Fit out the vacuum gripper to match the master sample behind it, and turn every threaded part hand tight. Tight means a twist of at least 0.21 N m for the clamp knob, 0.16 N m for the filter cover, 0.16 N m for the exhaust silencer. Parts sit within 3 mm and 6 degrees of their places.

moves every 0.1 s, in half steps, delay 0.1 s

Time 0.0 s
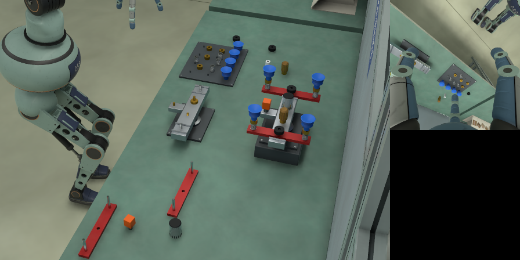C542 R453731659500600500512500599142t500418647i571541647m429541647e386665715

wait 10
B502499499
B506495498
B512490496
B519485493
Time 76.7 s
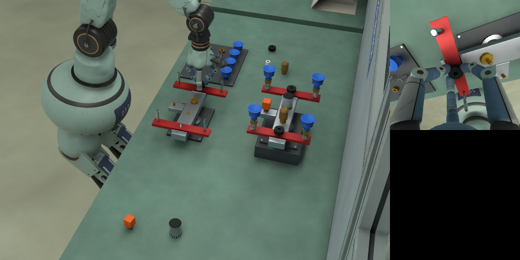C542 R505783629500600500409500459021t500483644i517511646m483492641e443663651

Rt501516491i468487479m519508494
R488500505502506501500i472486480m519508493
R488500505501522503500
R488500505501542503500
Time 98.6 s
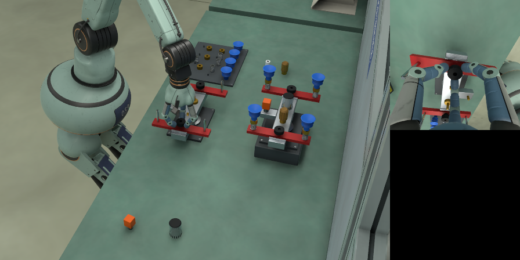C542 R489782579500600500417500556032t500475646i521512646m479512646e447668635

R500498500500424500500t500497501
R500498500500400500500i501501501
R500498500500390500500
R500498500500388500500
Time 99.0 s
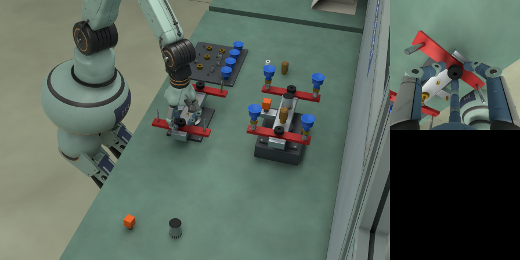C542 R489782579500600499401500489039t500472647i524514647m476513647e447668635

R500498500500390500500
R500500500500388500500
R500500500502388501500
R500500500502386501500
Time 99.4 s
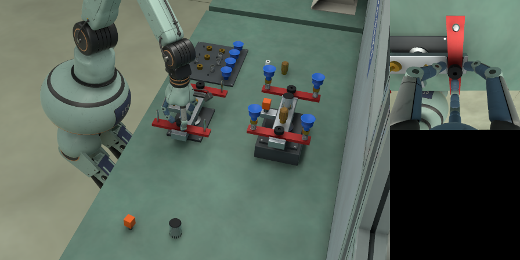C542 R489782579500600500442500418039t500472647i524514647m476514647e446668635

R501500498501386498500
R500500500501390498500
R500500500500390500500
R500502500500388500500
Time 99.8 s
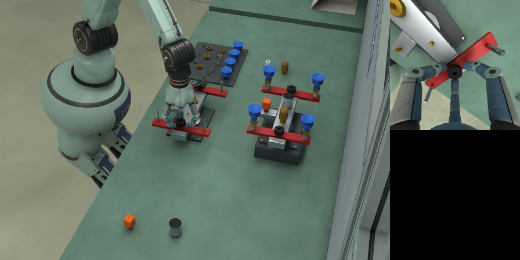C542 R489782579500600500525500403039t500472647i524514647m476514647e446668635

R500502500500388500500
R500500500500388500500
R500498500500388500500
R500500500500390500500
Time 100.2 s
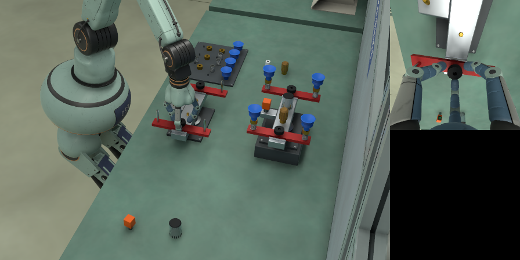C542 R489782579500600500589500455039t500472647i524514647m476514647e446668635

R500500500500388500500
R500500500500388500500
R500500500500390500500
R500500500500390500500
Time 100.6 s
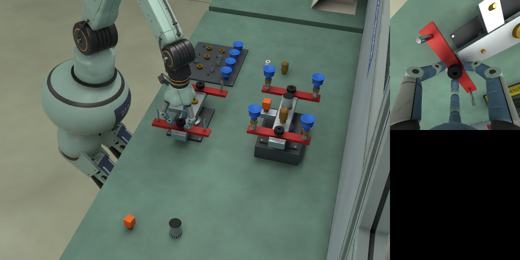C542 R489782579500600501592500538039t500472647i524514647m476514647e446668635

R500500500500388500500
R500500500500386500500
R500500500500390500500
R500500500498390499500
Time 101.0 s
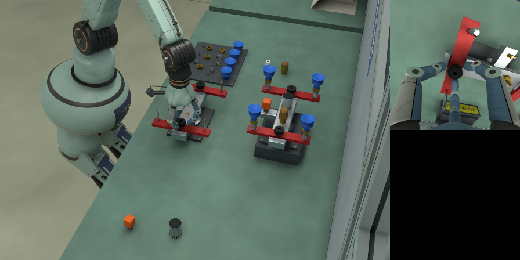C542 R489782579500600501531500595039t500472647i524514647m476514647e447668635

R500500500498388499500
R500500500500396500500
R500500500500436500500
hold
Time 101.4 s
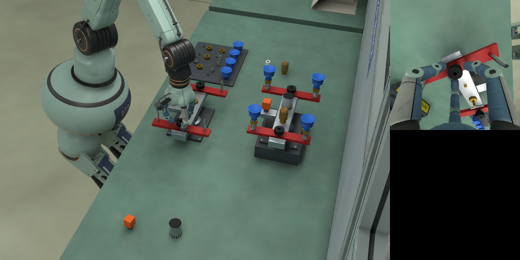C542 R489782579500600500462500593039t500472647i524514647m476514647e446668635

hold
hold
Rt500505500i495497500m505498500
hold
R500500500500502500500t500506500i495497500m505497500
